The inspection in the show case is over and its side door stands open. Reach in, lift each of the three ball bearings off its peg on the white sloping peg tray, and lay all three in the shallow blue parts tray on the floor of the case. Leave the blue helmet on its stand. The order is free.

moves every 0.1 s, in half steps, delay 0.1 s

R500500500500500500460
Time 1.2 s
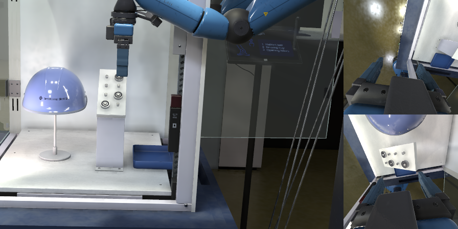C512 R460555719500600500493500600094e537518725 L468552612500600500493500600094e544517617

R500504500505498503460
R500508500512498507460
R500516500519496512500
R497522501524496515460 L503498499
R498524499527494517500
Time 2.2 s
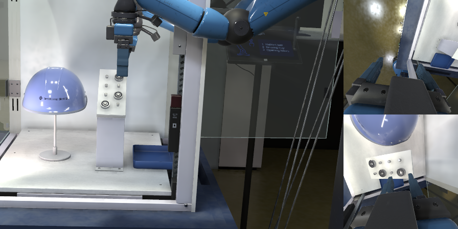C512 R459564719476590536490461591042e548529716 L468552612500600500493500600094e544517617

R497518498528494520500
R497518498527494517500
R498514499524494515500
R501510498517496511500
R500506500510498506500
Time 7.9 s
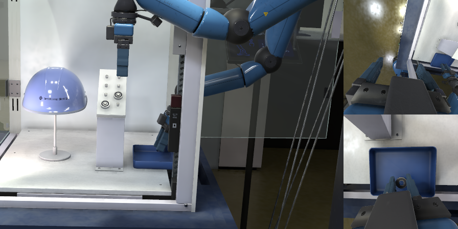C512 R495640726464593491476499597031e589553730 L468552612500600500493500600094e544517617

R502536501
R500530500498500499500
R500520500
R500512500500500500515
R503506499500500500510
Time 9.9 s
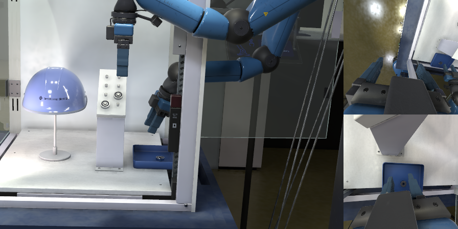C512 R485616714461590517472471591041e586552724 L468552612500600500493500600094e544517617

R461408464525496502500
R455410467525498502500
R446412469525498502500
R437420472525496502500
R432432481525496502500
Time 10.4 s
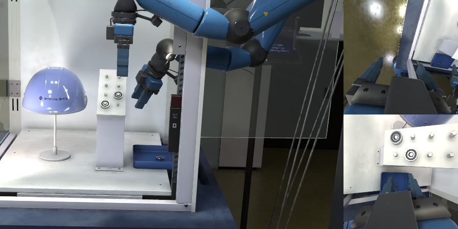C512 R472591705459583537470449581041e573546715 L468552612500600500493500600094e544517617

R438454489521498501500
R453474496516498501500
R472488499509498501500
R487494501
hold
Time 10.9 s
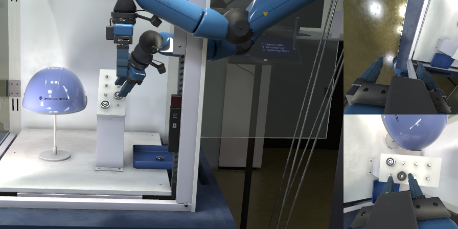C512 R459582703457577548469438572041e558535707 L468553611500600500493500600094e544517617

hold
hold
hold
R493512507
R487522513
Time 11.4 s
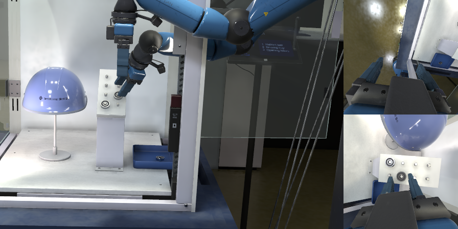C512 R459582704457577548469438572041e558535707 L468552612500600500493500600094e544517617

R485522516
R489520514
R494514510
R497508505
R498502503
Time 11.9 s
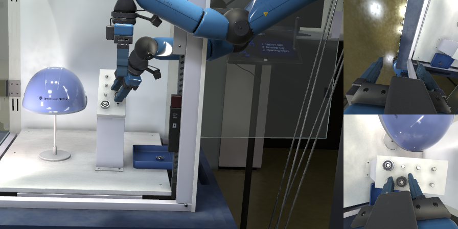C512 R456588707457577548469438572041e555533708 L468552612500600500493500600094e544517617

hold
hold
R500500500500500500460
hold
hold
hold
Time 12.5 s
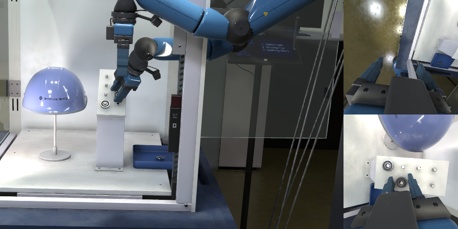C512 R456588707457577548469438572032e555533708 L468552612500600500493500600094e544517617

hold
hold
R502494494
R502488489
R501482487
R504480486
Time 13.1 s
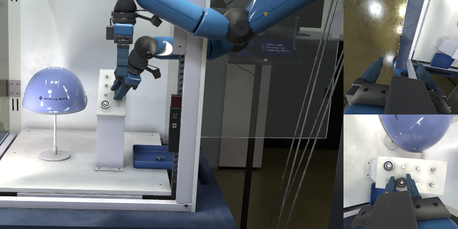C512 R456587706457577548469438572031e555533708 L468552612500600500493500600094e544517617

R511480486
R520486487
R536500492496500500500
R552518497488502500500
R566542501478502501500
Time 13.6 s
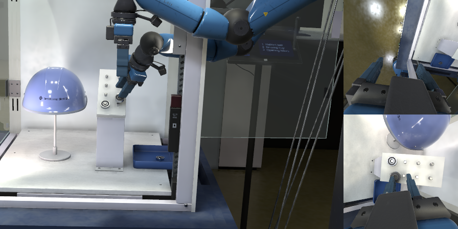C512 R462584703457578545469440574032e559536707 L468553611500600500493500600094e544517617

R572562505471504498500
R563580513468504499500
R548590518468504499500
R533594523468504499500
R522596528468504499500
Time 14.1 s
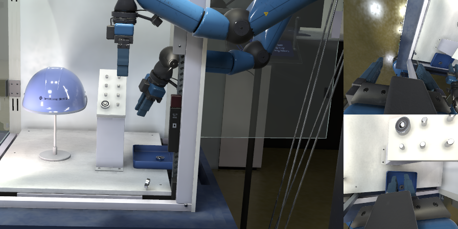C512 R478604706459588524472463588013e576547717 L468552612500600500493500600094e544517617

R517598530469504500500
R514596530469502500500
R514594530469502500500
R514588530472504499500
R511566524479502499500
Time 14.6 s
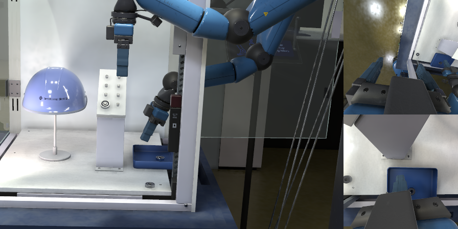C512 R482631714460592499475490596000e580550725 L468552612500600500493500600094e544517617

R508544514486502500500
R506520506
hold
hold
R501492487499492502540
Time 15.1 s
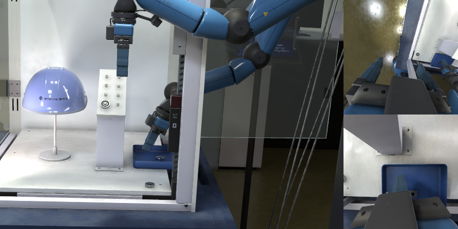C512 R484639716460591491476499597000e578549727 L468552612500600500493500600094e544517617

R502486475497482501540
R503478464497472501540
R503472457496466502540
R504472453496464502526
R505472451494462501500
